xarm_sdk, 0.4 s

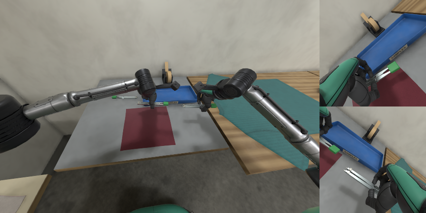R 509 -253 88, 1 1 -100, 100 -8 1, 6, tips 18 31 107, 18 60 108, 6 45 63, -10 43 56, -22 42 51. L 579 -33 58, 0 0 -100, -100 9 0, 6, tips 18 -32 106, 19 -61 108, 6 -45 63, -10 -43 56, -22 -41 51. Base. Camera 177 -11 431, 71 -11 -69, -12 -99 3
right.set_servo_cartesian([509.2, -253.1, 87.8, 179.3, -0.6, 85.7])
right.set_gripper_position(56)
right.move_thumb(18.5, 31.3, 107.0)
right.move_index(18.4, 60.1, 107.7)
right.move_middle(6.3, 45.1, 62.5)
right.move_ring(-10.0, 43.1, 55.8)
right.move_little(-21.7, 41.5, 50.5)
left.set_servo_cartesian([578.7, -33.2, 58.3, -179.7, -0.3, -95.2])
left.set_gripper_position(50)
left.move_thumb(18.5, -32.1, 106.2)
left.move_index(19.0, -60.7, 107.6)
left.move_middle(6.0, -44.8, 62.9)
left.move_ring(-9.9, -43.0, 55.7)
left.move_little(-21.9, -41.4, 50.6)
base.move(0.0, 0.0, 0.0)

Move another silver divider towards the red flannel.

right.set_servo_cartesian([487.2, -233.6, 88.8, 179.7, -0.6, 90.2])
right.set_gripper_position(0)
right.move_thumb(18.2, 35.6, 104.6)
right.move_index(20.0, 51.7, 103.8)
right.move_middle(6.3, 45.1, 62.4)
right.move_ring(-10.1, 43.4, 55.6)
right.move_little(-21.1, 40.7, 51.2)
left.set_servo_cartesian([499.0, -8.5, 49.8, -180.1, -0.2, -91.3])
left.set_gripper_position(0)
left.move_thumb(18.7, -38.7, 102.9)
left.move_index(19.2, -53.5, 103.9)
left.move_ring(-10.0, -43.2, 55.6)
left.move_little(-21.5, -41.4, 50.5)
base.move(-0.1, -0.1, 0.0)
